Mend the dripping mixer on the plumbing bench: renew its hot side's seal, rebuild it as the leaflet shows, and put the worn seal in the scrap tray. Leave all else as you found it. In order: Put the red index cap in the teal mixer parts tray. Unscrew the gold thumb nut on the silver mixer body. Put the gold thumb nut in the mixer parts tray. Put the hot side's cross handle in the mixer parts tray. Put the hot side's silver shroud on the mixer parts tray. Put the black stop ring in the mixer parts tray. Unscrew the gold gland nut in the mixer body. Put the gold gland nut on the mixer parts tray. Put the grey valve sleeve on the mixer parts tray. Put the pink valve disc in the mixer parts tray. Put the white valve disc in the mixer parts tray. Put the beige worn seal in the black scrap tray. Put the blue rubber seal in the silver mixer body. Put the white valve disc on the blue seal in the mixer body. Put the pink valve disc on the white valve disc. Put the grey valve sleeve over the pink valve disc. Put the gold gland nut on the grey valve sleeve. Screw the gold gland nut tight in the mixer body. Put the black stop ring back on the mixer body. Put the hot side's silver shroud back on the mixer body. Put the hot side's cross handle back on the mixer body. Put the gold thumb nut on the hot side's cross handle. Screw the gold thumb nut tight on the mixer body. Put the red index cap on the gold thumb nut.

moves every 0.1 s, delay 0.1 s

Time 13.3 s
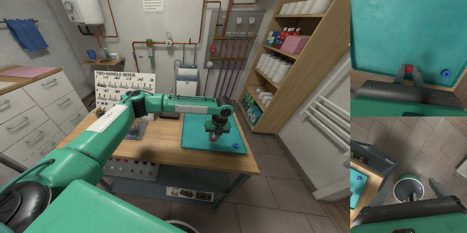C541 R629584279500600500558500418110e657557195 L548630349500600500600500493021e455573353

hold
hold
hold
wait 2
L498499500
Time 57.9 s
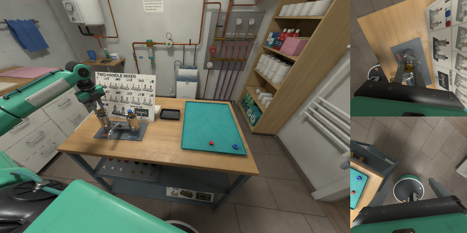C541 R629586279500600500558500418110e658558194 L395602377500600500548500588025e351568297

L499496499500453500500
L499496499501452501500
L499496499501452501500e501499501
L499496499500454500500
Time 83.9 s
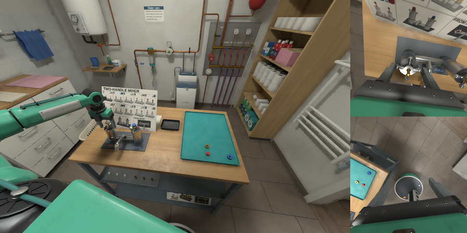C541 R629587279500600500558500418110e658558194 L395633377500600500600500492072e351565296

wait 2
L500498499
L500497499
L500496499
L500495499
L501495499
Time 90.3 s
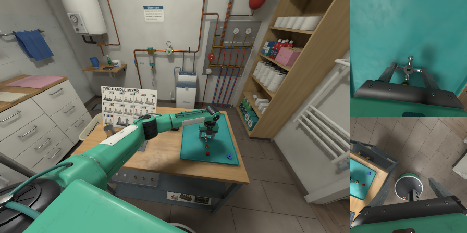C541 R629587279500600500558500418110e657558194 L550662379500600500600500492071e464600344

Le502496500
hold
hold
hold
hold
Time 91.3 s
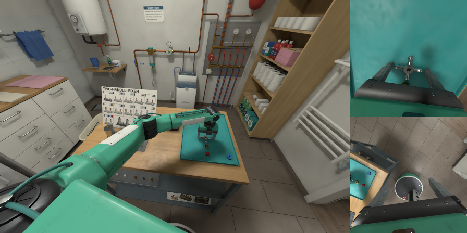C541 R629588279500600500558500418110e657558194 L550663379500600500600500492090e464599344

hold
hold
hold
L498499500
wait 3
L499495499
L499490499
L498480499
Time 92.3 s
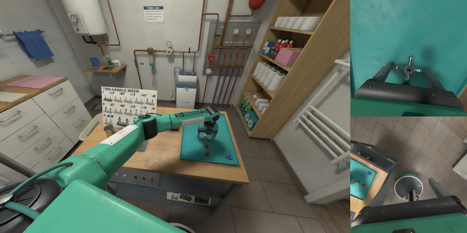C541 R629588279500600500558500418110e657558194 L550662379500600500600500492090e464599344

L497472499
L496466499
L492463499
L483465500
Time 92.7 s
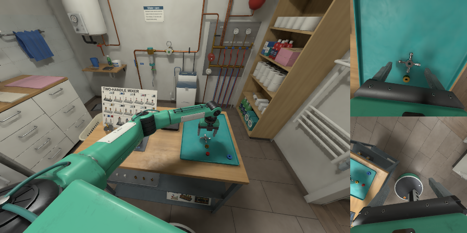C541 R629588279500600500558500418110e657558194 L549652379500600500600500492090e462595346

L472470500e474487509
L461476499
L452482498
L447487498
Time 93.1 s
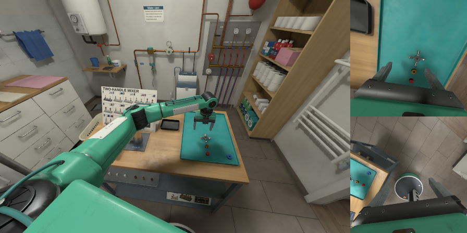C541 R629587279500600500558500418110e657558194 L539639379500600500600500492090e450590350

L445488499500500500494
L445487499e451494498
L446486498499500500494
L447486498
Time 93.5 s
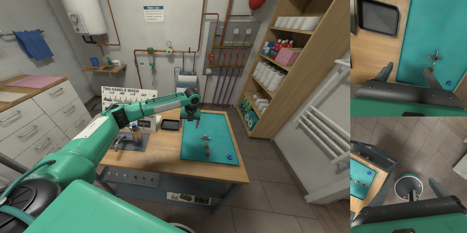C541 R629587279500600500558500418110e657558194 L517633378500600501600500492084e428589350

L446487499
L446487500
L446487499
L446486499e457488484
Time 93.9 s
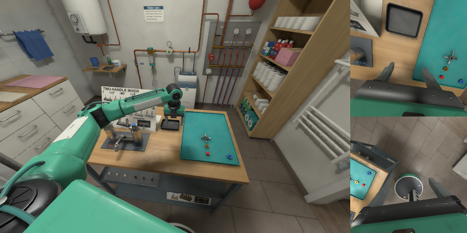C541 R629587279500600500558500418110e657558194 L494627378500600500600500492078e408586345

L446487498500500501503
L447487499
L447488499500500500495
L446490499
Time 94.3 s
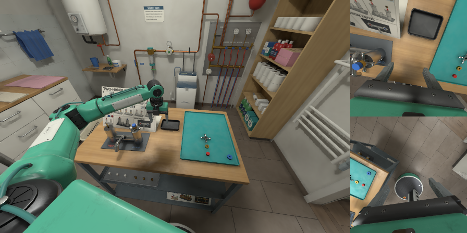C541 R629588279500600500558500418110e657558194 L472622378500600501600500492081e389582337

L446492499
L446493499
L446494499
L445496499
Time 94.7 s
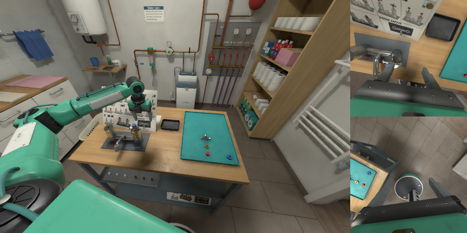C541 R629587279500600500558500418110e657558194 L449619378500600501600500492076e372577325

L445498499
L445499498
L445499498
L446499498
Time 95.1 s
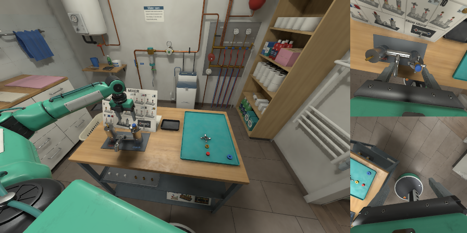C541 R629587279500600500558500418110e657558194 L425618377500600501600500492076e360572311

L447499498
L453499499
L461501499
L472507499
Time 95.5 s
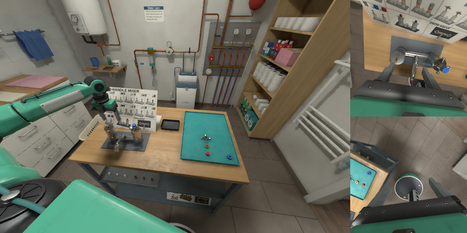C541 R629587279500600500558500418110e658558194 L403618377500600501600500492076e352566299

L481513499
L490518499
L497519500
L500519500
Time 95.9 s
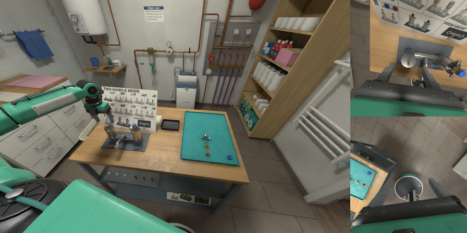C541 R629587279500600500558500418110e658558194 L394623377500600500600500492076e350564295

L500519499
L500520498
L500519498
L501518499
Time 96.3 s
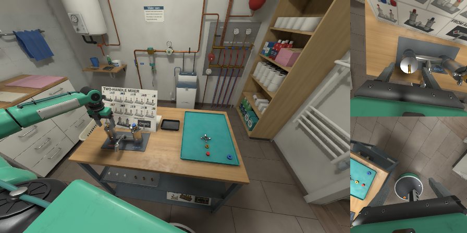C541 R629587279500600500558500418110e658558194 L394632377500600500600500492076e350565295

L500517499
L500513499
L500508499
L500504499
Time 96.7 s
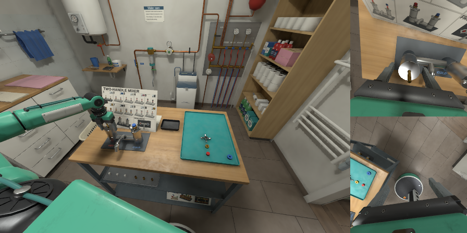C541 R629587279500600500558500418110e658558194 L394639377500600500600500492076e351566296

L500503499
hold
hold
L500499499500500500494
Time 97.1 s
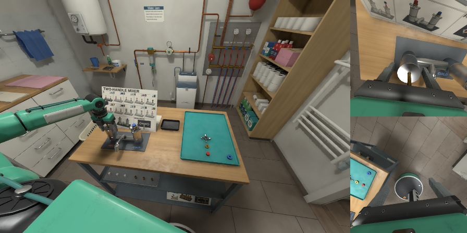C541 R629587279500600500558500418110e658558194 L394641377500600500600500492076e351567297

hold
L500499499500500500494
hold
L500498499500500500494
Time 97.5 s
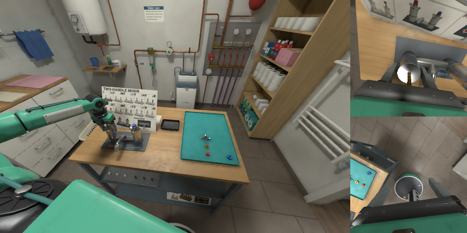C541 R629587279500600500558500418110e658558194 L394641377500600500600500492064e351567297

hold
L500499499500500500494
hold
L500499499500500500494
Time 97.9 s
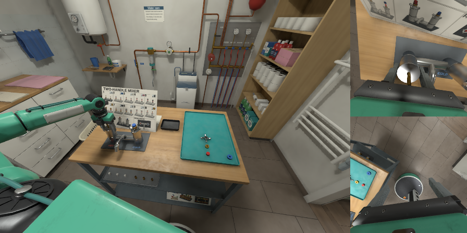C541 R629587279500600500558500418110e658558194 L394641377500600500600500492055e351567297

hold
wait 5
L501499499
hold
hold
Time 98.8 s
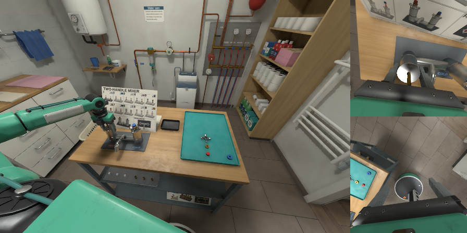C541 R629587279500600500558500418110e658558194 L394641377500600500600500492054e351567297

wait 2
L500498499
L500497499
L500496499
L500496499
L500496499
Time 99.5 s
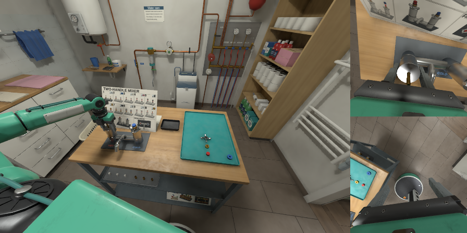C541 R629587279500600500558500418110e658558194 L395641377500600500600500492054e351567297

hold
hold
hold
L500494499
L500490498
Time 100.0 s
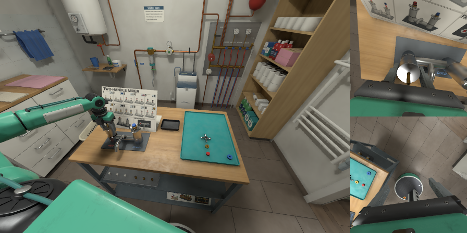C541 R629587279500600500558500418110e658558194 L395640377500600500600500492054e351567297

L500486498
L500484499
L500483499
L500483499
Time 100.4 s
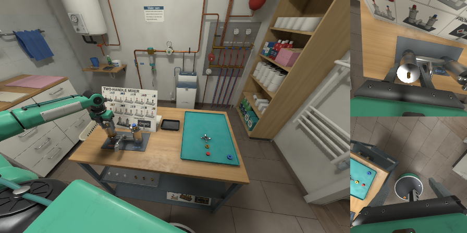C541 R629587279500600500558500418110e658558194 L395635377500600500600500492054e351566296

L500483499
L500483499
L500482499
L500482499
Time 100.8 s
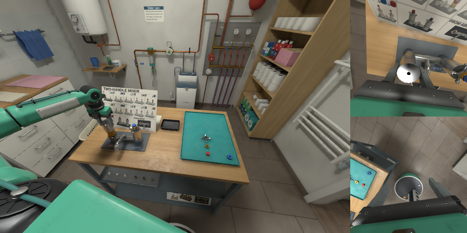C541 R629587279500600500558500418110e658558194 L395628377500600500600500492054e350565295

L500483499
L500483499
L500483499
L500483499
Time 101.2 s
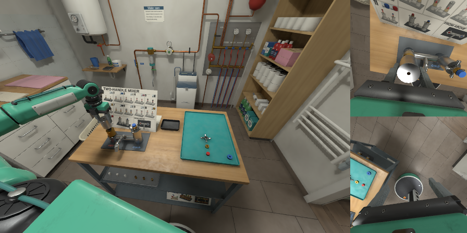C541 R629587279500600500558500418110e658558194 L395621377500600500600500492054e350564295

L500482499
L501481499
L504480499
L509480500
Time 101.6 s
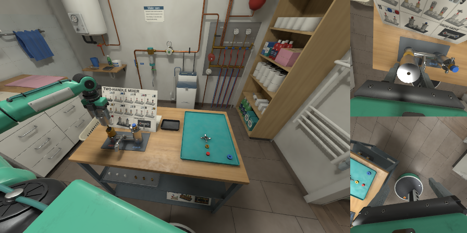C541 R629587279500600500558500418110e658558194 L395614377500600500600500492054e350564295

L519486501
L529494503
L540497505e514508526
Re500501503 L547498506
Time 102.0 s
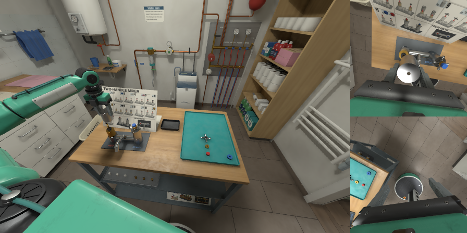C541 R629587279500600500558500418110e658558194 L402608378500600500600500492054e353566300

L552499506e522511534
L555499505
L555497505
L555499505
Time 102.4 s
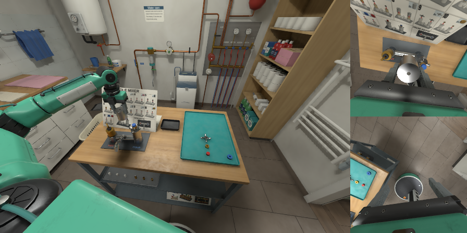C541 R629587279500600500558500418110e658558194 L424608381500600500600500492054e362570314

L555500506
L555502506e536508533
L553505505
L553507505
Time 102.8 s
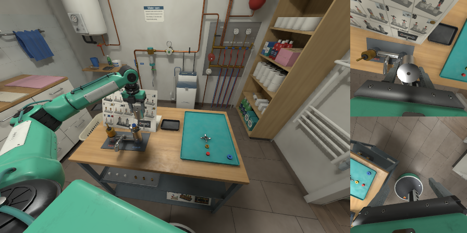C541 R629587279500600500558500418110e657558194 L448609384500600500600500492054e376575329

L553509506
L553510506
L552512506e543507523
L552512506
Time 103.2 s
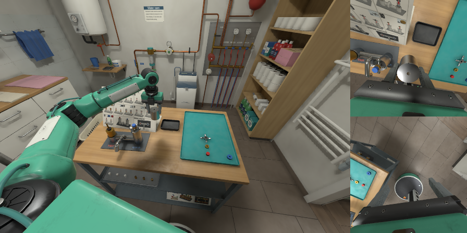C541 R629588279500600500558500418110e657558194 L470613387500600500600500492054e393579340

L552513505
L552513505
L552515505
L552515506
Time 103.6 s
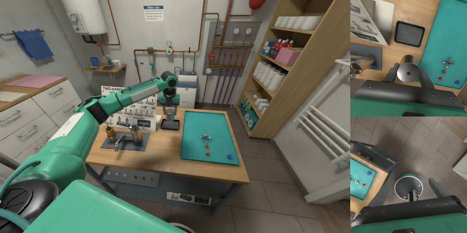C541 R629587279500600500558500418110e657558194 L493618390500600500600500492054e412581348

L552514505e551503508
L551514505
L551513505
L551514506
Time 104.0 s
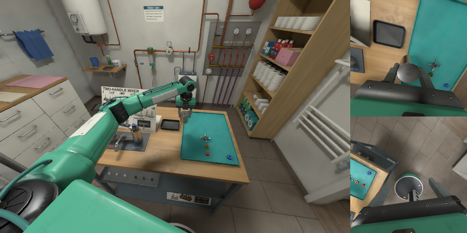C541 R629587279500600500558500418110e657558193 L516625392500600500600500492054e433584351

L551514507
L550515507
L545518506e555497491
L538522505
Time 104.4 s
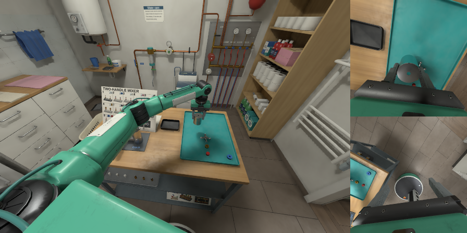C541 R629587279500600500558500418110e657558193 L538632395500600499600500492054e457584350

L526527504
L515531502
L505530501
L500525500
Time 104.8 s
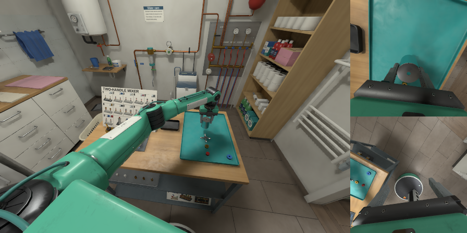C541 R629588279500600500558500418110e656558194 L551644397500600500600500492054e473586346

L498516499
L498510499
L498505499
L499503499
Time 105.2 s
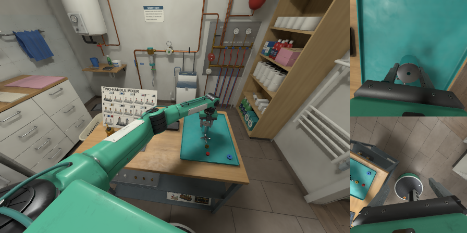C541 R629588279500600500558500418110e657558194 L552652397500600500600500492054e475590344

L499503499
L498503499
L498502500
L498502500
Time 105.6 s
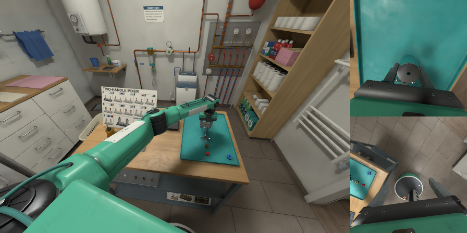C541 R629588279500600500558500418110e657558194 L552654397500600500600500492054e475591344

hold
hold
hold
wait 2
L497499499
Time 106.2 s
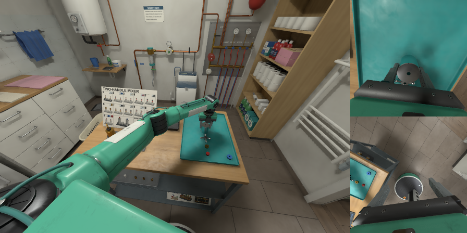C541 R629588279500600500558500418110e657558194 L552655398500600500600500492054e476591343

hold
hold
hold
L499500499500500500522
hold
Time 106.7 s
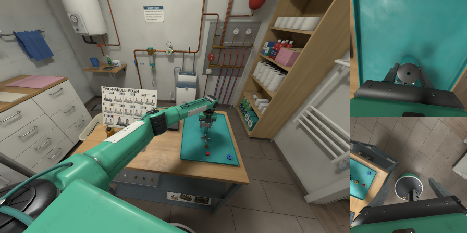C541 R629588279500600500558500418110e657558194 L551655398500600500600500492054e475591344

hold
hold
L498498498
hold
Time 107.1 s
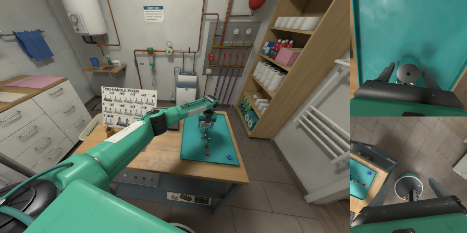C541 R629588279500600500558500418110e657558194 L551655398500600500600500492076e475591343

hold
hold
L499495499
L499489499
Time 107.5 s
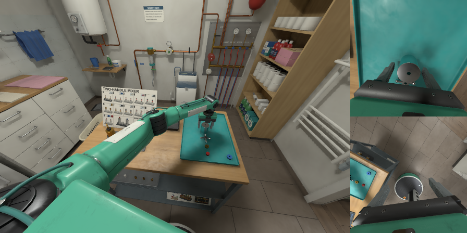C541 R629588279500600500558500418110e657558194 L551655397500600500600500492076e475592344

L499480500
L498472499
L495465499e495483507
L491462499
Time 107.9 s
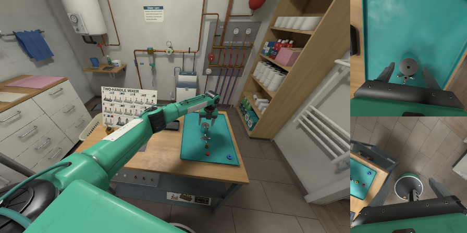C541 R629588279500600500558500418110e657558194 L551646397500600500600500492076e474589345

L482465497
L472473495
L460481494
L451487493500500500494e449502509
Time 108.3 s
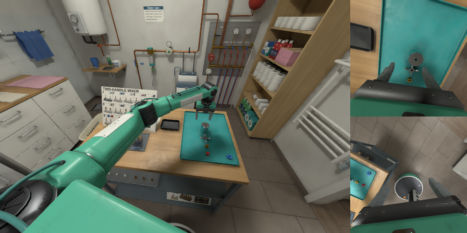C541 R629587279500600500558500418110e657558194 L542633396500600501600500492076e463584349

L445490492
L444490493499500500494
L444490493
L445491493499500501494
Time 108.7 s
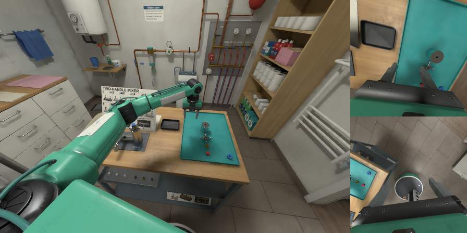C541 R629587279500600500558500418110e657558194 L520628393500600501600500492064e440584352

L445492493e451497494
L446492493499500500494
L445491492
L445492492499500500494
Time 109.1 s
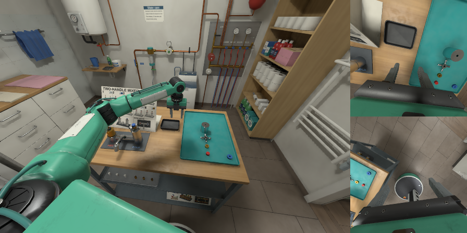C541 R629587279500600500558500418110e657558194 L498624391500600501600500492052e418584349

L445492493
L446491493
L446491492e457490481
L446492492
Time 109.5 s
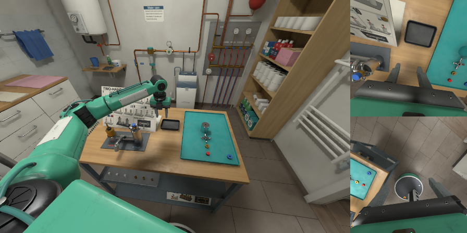C541 R629587279500600500558500418110e657558194 L475621387500600500600500492046e398583342

L446492493
L446493493500500500503
L445494492
L445497491500500501495
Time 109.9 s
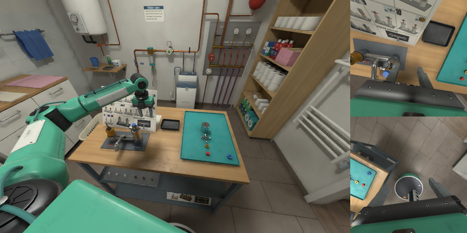C541 R629587279500600500558500418110e657558194 L452617385500600501600500492049e380578331

L445498491
L445498492
L445498492
L446498492
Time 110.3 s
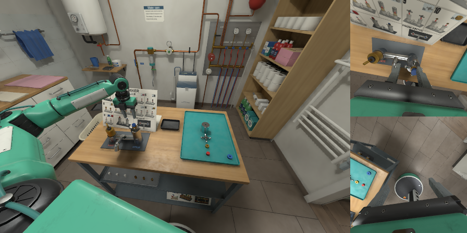C541 R629587279500600500558500418110e657558194 L428617381500600501600500492044e365574317

L446499492
L448500493
L453501493
L460502494
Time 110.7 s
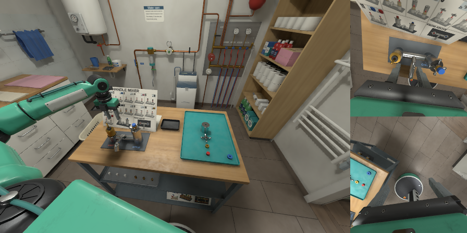C541 R629587279500600500558500418110e658558194 L406617378500600500600500492044e354568303

L471508496
L481514497
L490518498
L496520499
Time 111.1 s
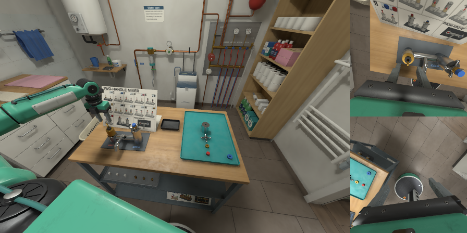C541 R629587279500600500558500418110e658558194 L394622377500600500600500492044e350564295

L499520499
L500519498
L501518499
L501517500
